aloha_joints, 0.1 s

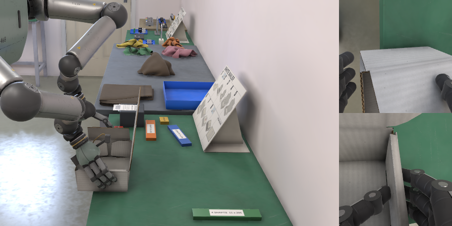R joints 61 31 -105 108 -56 -71 -127, 492 -125 42, 62 -10 -78, 11 -97 21, 3, tips 0 -13 141, 23 9 146, 0 8 146, -23 6 145. L joints 89 10 -128 126 -74 -43 38, 385 103 92, 41 7 -91, 90 14 41, 109, tips 0 65 145, 23 -62 147, 0 -62 147, -23 -63 147. Torso joints 796. Base. Camera 831 -1365 758, -11 93 -35, 99 13 4
[1.550, 0.170, -2.241, 2.197, -1.291, -0.748, 0.662, 0.87, 0.000, 0.065, 0.145, 0.023, -0.062, 0.147, 0.000, -0.062, 0.147, -0.023, -0.063, 0.147, 1.067, 0.537, -1.833, 1.889, -0.974, -1.235, -2.210, 0.02, 0.000, -0.013, 0.141, 0.023, 0.009, 0.146, 0.000, 0.008, 0.146, -0.023, 0.006, 0.145, 0.796, 0.000, 0.000, 0.000]

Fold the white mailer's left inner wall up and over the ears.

[1.531, 0.307, -2.146, 2.080, -1.132, -0.517, 0.301, 0.87, 0.000, 0.064, 0.145, 0.023, -0.062, 0.147, 0.000, -0.062, 0.147, -0.023, -0.062, 0.147, 1.079, 0.535, -1.861, 1.881, -0.935, -1.211, -2.232, 0.00, 0.000, 0.001, 0.135, 0.023, -0.004, 0.141, 0.000, -0.003, 0.141, -0.023, -0.003, 0.141, 0.795, 0.000, 0.000, 0.000]
